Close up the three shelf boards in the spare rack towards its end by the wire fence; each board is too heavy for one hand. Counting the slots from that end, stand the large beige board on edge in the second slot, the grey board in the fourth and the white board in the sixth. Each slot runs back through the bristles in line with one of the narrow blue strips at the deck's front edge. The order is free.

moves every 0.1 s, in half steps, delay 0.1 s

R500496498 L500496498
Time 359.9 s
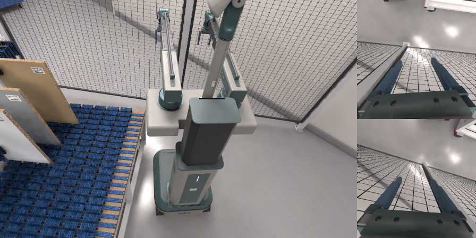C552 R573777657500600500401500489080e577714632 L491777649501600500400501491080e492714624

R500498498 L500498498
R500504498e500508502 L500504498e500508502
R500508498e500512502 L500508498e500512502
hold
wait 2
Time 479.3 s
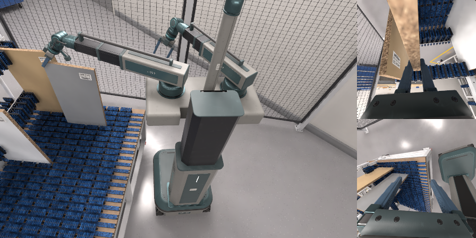C552 R488747566463592487588530464080e528689555 L323739517439579506488499401019e385689505

L504498501499500494500
L500500498500500492500
L497502495500500490500
L492504492501498488500
L490506491501498486500
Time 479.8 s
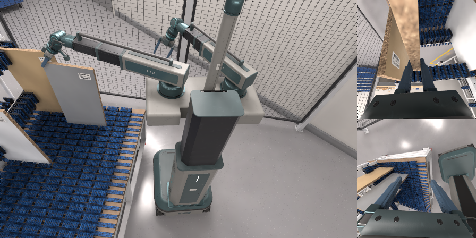C552 R488747566463592487588530464080e528689555 L321740517442581506488499401019e381689505

L488508491500498484500
L488508491500498482500
L490508491500498482500
L492508492500498482500
L496506493500498482500
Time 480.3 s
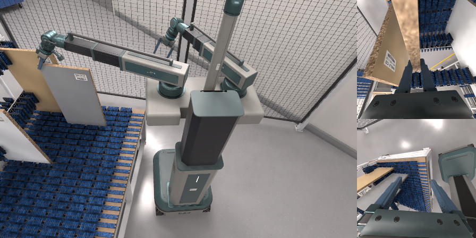C552 R488747566463592487588530464080e528689555 L316744515451587506489500401019e370689504

L499504496500498484500
L503502497499498485500
L507498497499500487500
hold
hold
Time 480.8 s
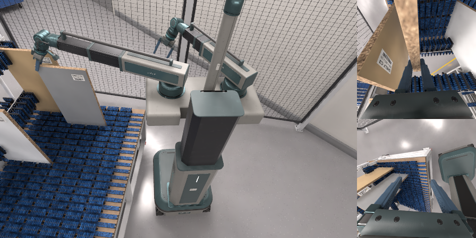C552 R488747566463592487588530464080e528689555 L313746515458591505489501401019e364689504

hold
L507494497
L502494499
L498496500500500490500
L496496499499500487500
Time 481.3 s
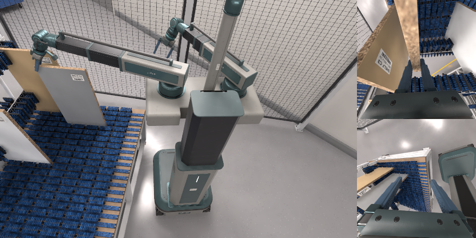C552 R488747566463592487588530464080e528689555 L312747515460591505489501401019e361689504

L496496499499498485500
L498494500
L502492499500500492500
hold
hold
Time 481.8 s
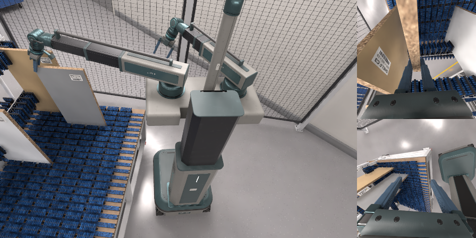C552 R488747566463592487588530464080e528689555 L310748515465594504489501401019e357689505

hold
hold
L504496499499500496521
hold
hold
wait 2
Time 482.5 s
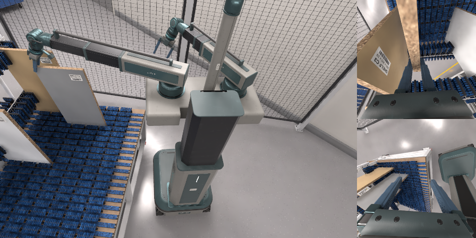C552 R488747566463592487588530464080e528689555 L310748515466594504489500401031e356689505

hold
hold
hold
L509494498
L540492495501500504500
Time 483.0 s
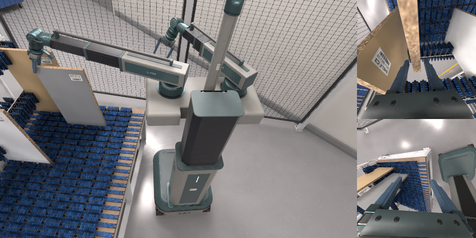C552 R488747566463592487588530464080e527689555 L311748515467594504489500401040e356689505

L576488491502500511500
L599484490501500513500
L601484490501500513500
L597486490502500511500
L595486489502500511500
